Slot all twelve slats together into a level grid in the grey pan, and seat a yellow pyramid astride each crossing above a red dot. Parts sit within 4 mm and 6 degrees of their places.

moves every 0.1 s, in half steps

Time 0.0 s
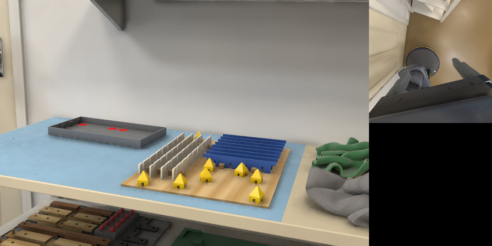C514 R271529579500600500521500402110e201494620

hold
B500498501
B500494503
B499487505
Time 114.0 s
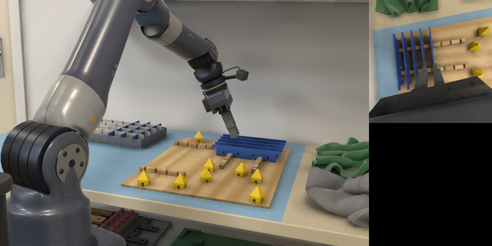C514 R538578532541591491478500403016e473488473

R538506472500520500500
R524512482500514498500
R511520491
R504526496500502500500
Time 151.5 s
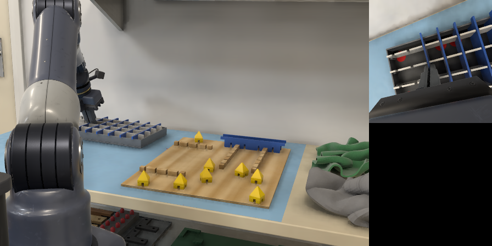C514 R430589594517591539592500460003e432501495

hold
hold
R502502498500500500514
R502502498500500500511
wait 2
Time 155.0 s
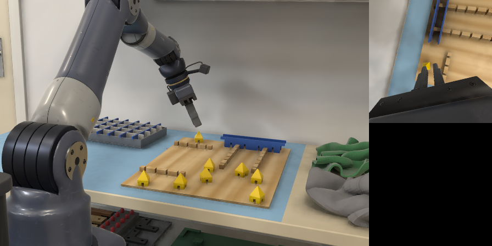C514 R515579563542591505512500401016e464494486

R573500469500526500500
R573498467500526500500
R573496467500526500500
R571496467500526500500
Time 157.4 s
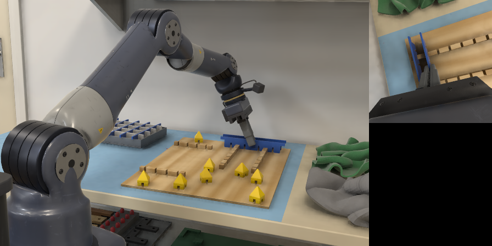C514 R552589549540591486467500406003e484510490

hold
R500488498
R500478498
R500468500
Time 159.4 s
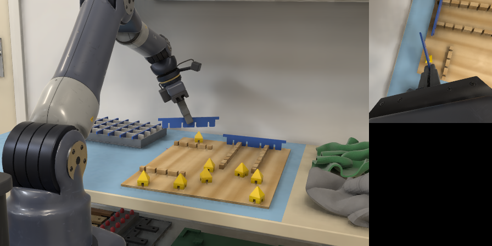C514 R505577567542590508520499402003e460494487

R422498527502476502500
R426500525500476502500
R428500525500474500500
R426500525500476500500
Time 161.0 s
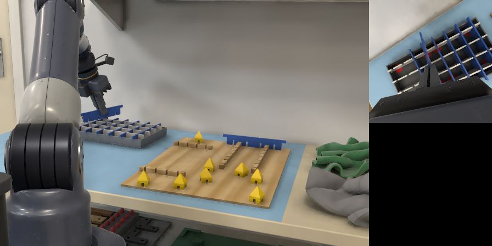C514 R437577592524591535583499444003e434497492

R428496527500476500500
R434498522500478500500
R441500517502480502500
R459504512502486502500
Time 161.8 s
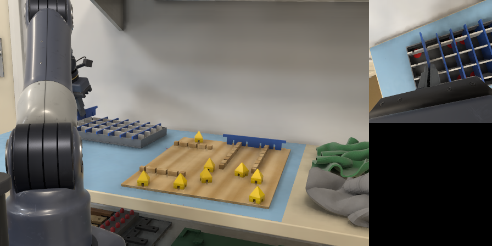C514 R420580598518591538591499460003e427503496

hold
R502498498
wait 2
R504498498
R504498500
R502500500
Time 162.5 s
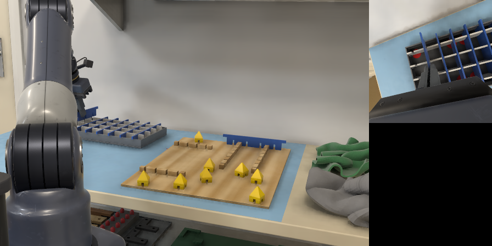C514 R421580598518591538591499459003e427503496

R502502498
R502506498
R502508498
R500508498
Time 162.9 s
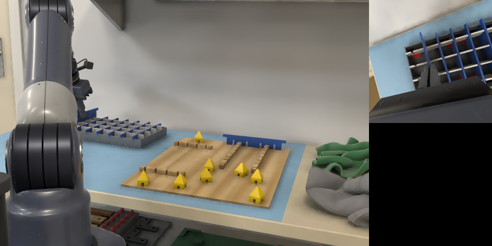C514 R421582598518591538591499459003e427503496

R500506498
R500506498
R502504498
R502502498
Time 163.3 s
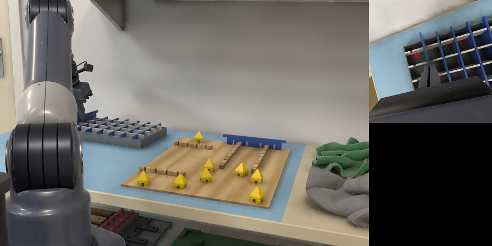C514 R421584598518591538591499459003e427504497

R502502500
hold
hold
hold
hold
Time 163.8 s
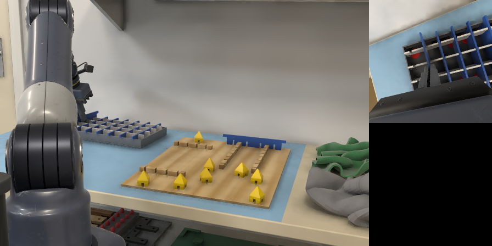C514 R421584598518591538591499459003e427504497

R502500498
R502502498
R500504498
R500504498
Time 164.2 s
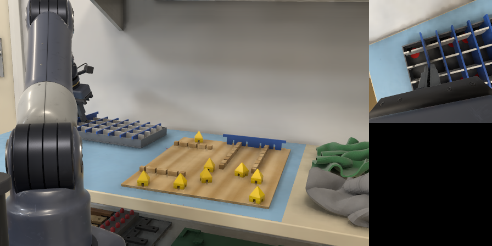C514 R421585598518591538591499459003e427505497

R500506498
R502506498
R502506498
R502506498
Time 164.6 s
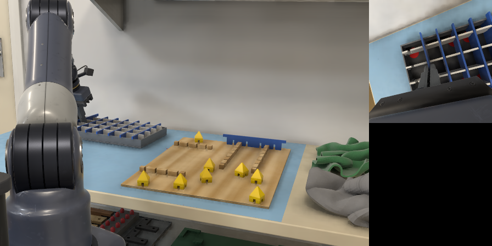C514 R421587598518591538591499459003e427505498

R502506498
R502504498
R502502498
R502502498
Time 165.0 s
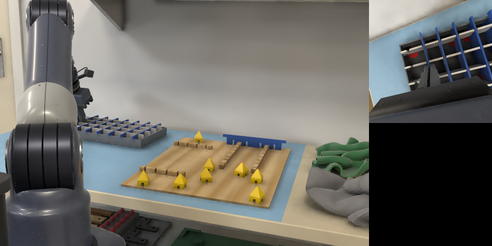C514 R421588598518591538591499459003e427505498

hold
hold
hold
R500498498500500500514
R500498498500500500511
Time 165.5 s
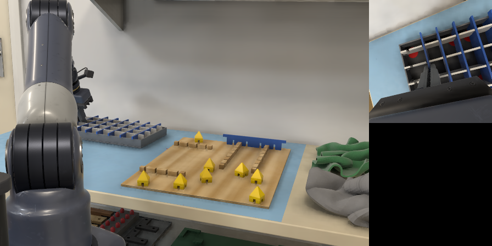C514 R421588598518591538591499459009e427506498

hold
R502498498
hold
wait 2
R500488498
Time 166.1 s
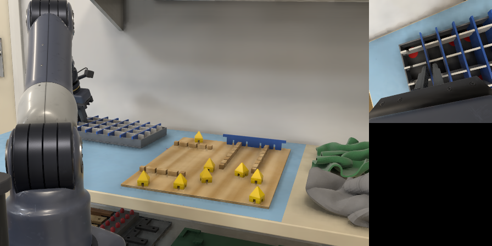C514 R421588598518591538591499459014e427506498

R500478498
R500468498
R502462498502500500505
R514462495502504500500
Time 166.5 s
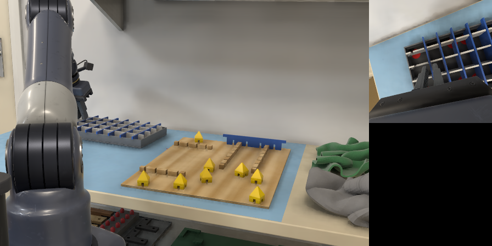C514 R421582598518590539591499459019e427503496

R527470489500508500500
R549482483500514500497
R566492478500520500500
R576498477500524502500
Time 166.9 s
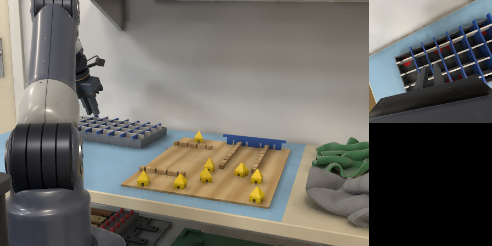C514 R433579595522591536586500448016e431500494

R578498477500524500500
R578498475500524500500
R578498473500526500500
R580498471500526500500
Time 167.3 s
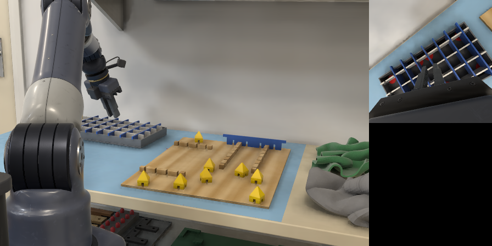C514 R450579589528591531574500433016e438497492

R578498471500524500500
R578496473500524500500
R576496475500526500500
R578498473500526500500
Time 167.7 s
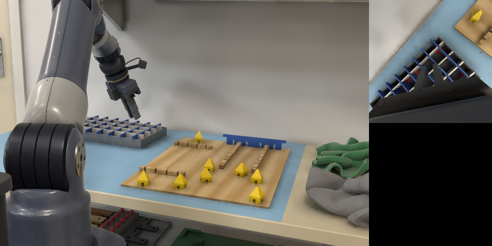C514 R467578584534591525560500420016e444495490

R578498473500524498500
R578498473500524498500
R578498473500524500500
R580498471500526500500
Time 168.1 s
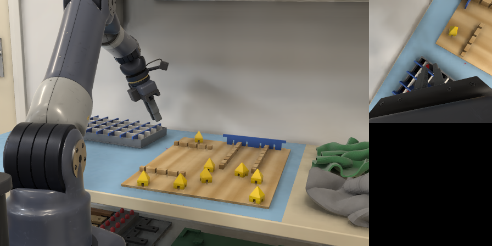C514 R485578579538591518544500410016e450495490

R580498471500526500500
R578496473500524500500
R576496473500524500500
R576498473500526500500
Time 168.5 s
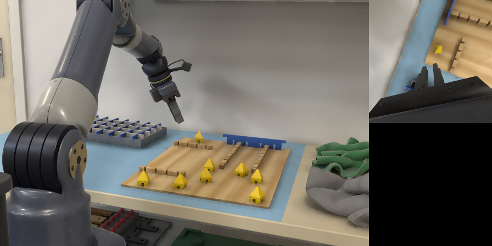C514 R502578573541591511526500403016e458496489

R576500473500524500500
R576500473500524498500
R576498473500524498500
R576498473500526500500
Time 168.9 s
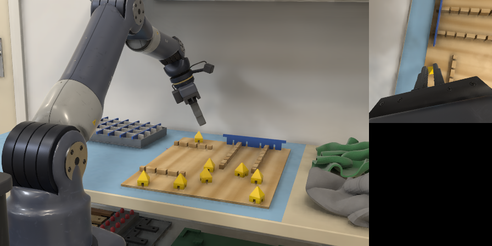C514 R519578568542591503507500400016e465499490

R576498473500526500500
R576498475500524500500
R576496475500524500500
R576496475500524498500
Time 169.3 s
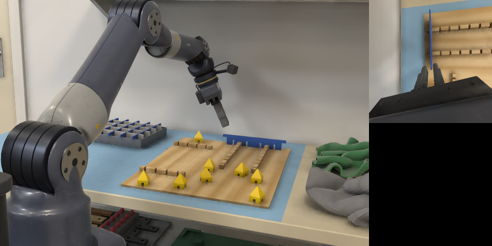C514 R536578562541591494488500401016e474505492

R574498475500524498500
R572496473500524500500
R568498474500522500500
R554506479500518498500
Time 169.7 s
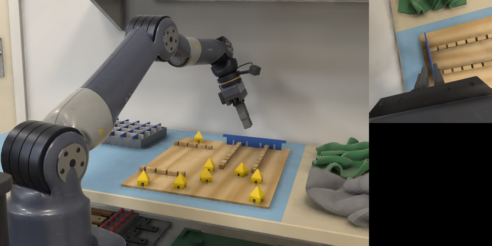C514 R551578557540591487471499404016e483513493

R537514485500512498500
R519520490500506500500
R505526493502502500500
R500528496
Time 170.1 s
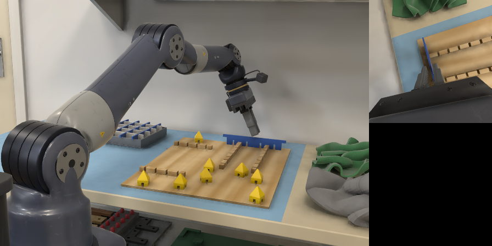C514 R555584556540591486467500406016e486517494

R500528498
R498526500
R498518500
R498508498
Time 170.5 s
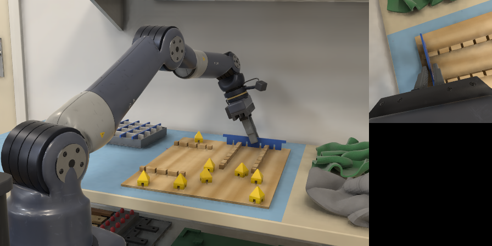C514 R555589556540591486467500406016e486518494

hold
hold
R500498498500500500484
hold
hold
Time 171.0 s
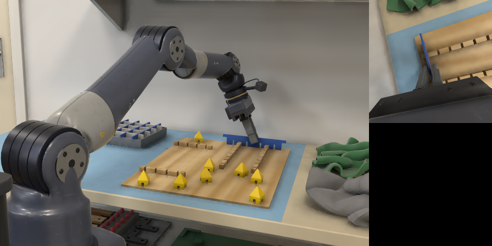C514 R555589556540591486467500406007e486518494

hold
hold
hold
R500490500
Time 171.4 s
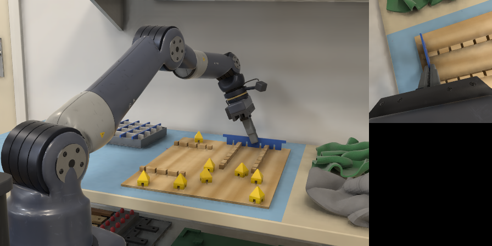C514 R555588556540591486467500406003e486518494

R500480500
R500470500
R500464500
R498464498
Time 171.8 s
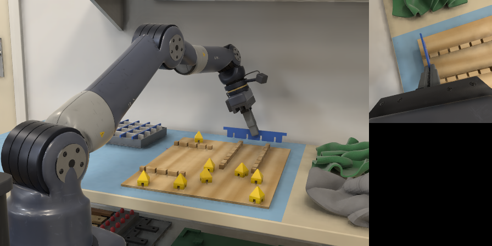C514 R555582556540591486467500406003e486517494

R492464499
R476472504500494500500
R461484512500488500500
R443492517500482500500
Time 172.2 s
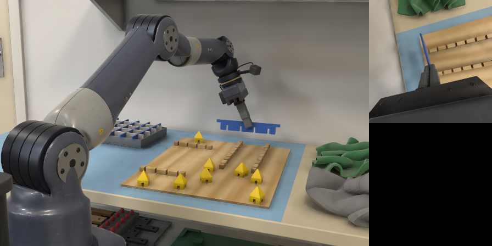C514 R548577558541591489473500404003e483513493

R432496522500478500500
R426496525500478500500
R422498525500478500500
R422496525500476500500
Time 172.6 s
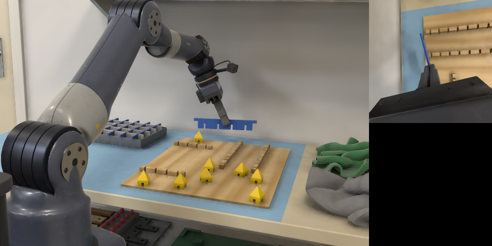C514 R532577563542590495490500401003e474505492

R422494525500476502500
R424496525500476502500
R426498525500478500500
R426500525500478500500
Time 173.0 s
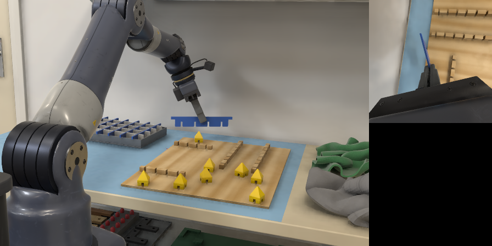C514 R515577569542590503508500400003e465500491

R424498525500476500500
R422500525500476500500
R424498525500476502500
R424498525500476502500
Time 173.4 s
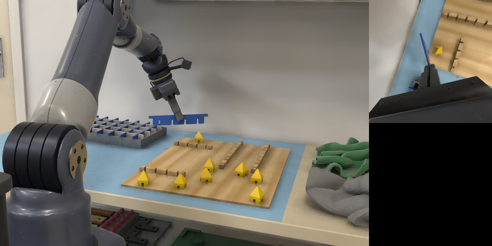C514 R498577575541591510526499403003e458497491

R424498523502478500500
R424498523502478500500
R424496525500476500500
R422496523500476502500
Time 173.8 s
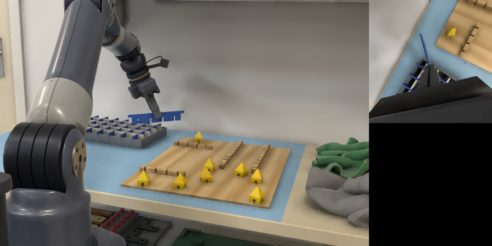C514 R481577581539591518543500410003e450496491

R422496521500476502500
R426496521500476500500
R424498523500476500500
R424498523500478500500
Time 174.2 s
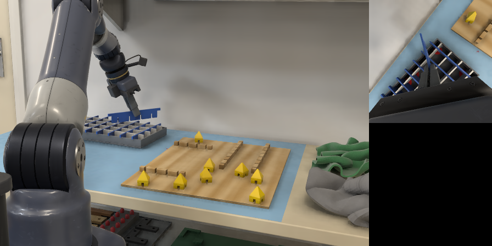C514 R464577586535591524558499419003e444496491

R424496523500478500500
R424498523500476502500
R422500525502476502500
R422498525502476500500
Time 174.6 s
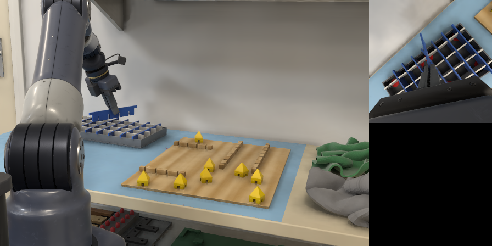C514 R446577592530591530572500430003e437498493

R420496523500476500500
R420498523500476500500
R420500523500476500500
R422498521500478502500
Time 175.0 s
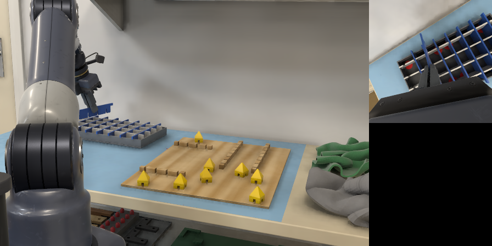C514 R428577597524591535583499445003e430502496

R424496521500478502500
R434496520502478500500
R443498517502482500500
R459504512500488502500
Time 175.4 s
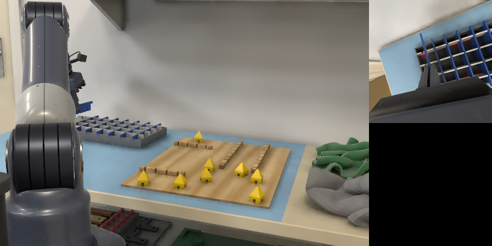C514 R414577602518591538590500457003e424507498

R474510506500492502500
R488514501
R498514498
hold
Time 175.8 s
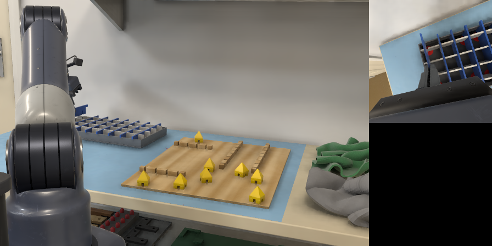C514 R411580602517591539591500460003e423509500

hold
R502498498
hold
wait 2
R504498498
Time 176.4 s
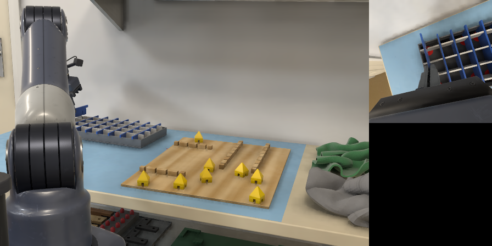C514 R412580602517591539591500460003e423509500

R504500498
R502502500
R500504500
R500506498
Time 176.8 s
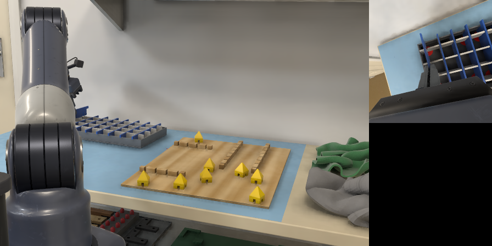C514 R412581603517591538591500459003e423510500

R502506498
R502508498
R502508498
R502506496
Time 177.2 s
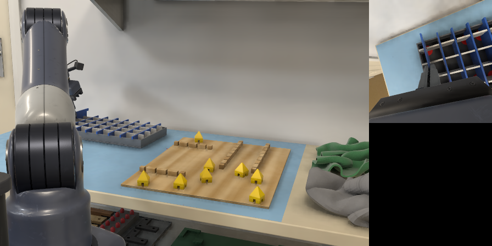C514 R412583603517591539591500460003e423510500

R502504496
R500502498
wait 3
R502498498
R502500498
